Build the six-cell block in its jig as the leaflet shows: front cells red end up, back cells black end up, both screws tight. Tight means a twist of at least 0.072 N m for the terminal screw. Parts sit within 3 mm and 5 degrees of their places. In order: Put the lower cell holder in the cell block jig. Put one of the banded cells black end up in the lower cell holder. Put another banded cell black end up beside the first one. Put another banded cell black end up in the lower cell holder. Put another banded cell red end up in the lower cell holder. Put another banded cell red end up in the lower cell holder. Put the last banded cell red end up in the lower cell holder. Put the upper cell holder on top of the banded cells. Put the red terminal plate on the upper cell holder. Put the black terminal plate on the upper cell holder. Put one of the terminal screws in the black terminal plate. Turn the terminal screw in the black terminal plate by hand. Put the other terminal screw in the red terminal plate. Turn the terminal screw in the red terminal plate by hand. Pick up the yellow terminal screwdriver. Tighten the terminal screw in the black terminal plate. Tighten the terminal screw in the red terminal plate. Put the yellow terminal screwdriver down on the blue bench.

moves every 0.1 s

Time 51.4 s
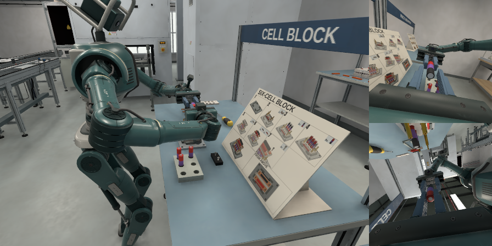C525 R510571443481499598402500481017e459551349 L510571448519500402402501481034e457585564

L500500500500500500466
hold
hold
hold
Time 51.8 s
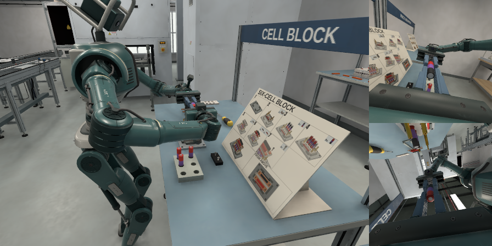C525 R510571443481499598402500481017e459551349 L510571448519500402402501481017e457585564

hold
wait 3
R500500500500500500517
hold
hold
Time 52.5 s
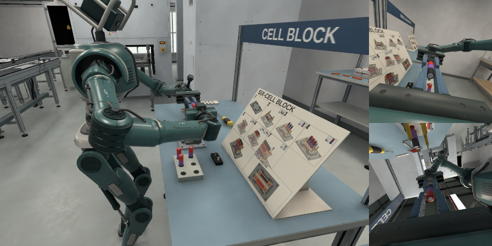C525 R510571443481499598402500481031e459551349 L510571448519500402402501481017e457585564

hold
hold
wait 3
R500500496 L499500504
R501500491 L499500508
